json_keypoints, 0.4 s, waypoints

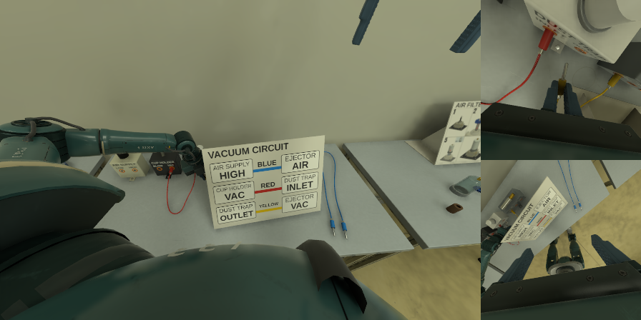R 452 -69 562, 0 0 -100, 0 -100 0, 110. L 434 337 67, 18 -11 -98, 68 -71 21, 13. Base. Head 24 46. Camera 103 32 602, 64 28 -72, 40 -92 0
{"right": {"points": [451.6, -69.4, 681.8, 451.6, -4.3, 561.8, 451.6, -134.3, 561.8]}, "left": {"points": [412.4, 350.0, 184.2, 445.3, 325.5, 70.2, 423.2, 348.5, 63.5]}, "base": [0.0, 0.0, 0.000], "head": [0.415, 0.799]}

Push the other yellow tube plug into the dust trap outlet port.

{"right": {"points": [451.2, -69.2, 681.6, 451.2, -4.2, 561.6, 451.2, -134.2, 561.6]}, "left": {"points": [421.3, 358.3, 173.8, 454.7, 337.7, 59.9, 445.5, 355.0, 55.9]}, "base": [0.2, 0.1, 0.000], "head": [0.414, 0.797]}
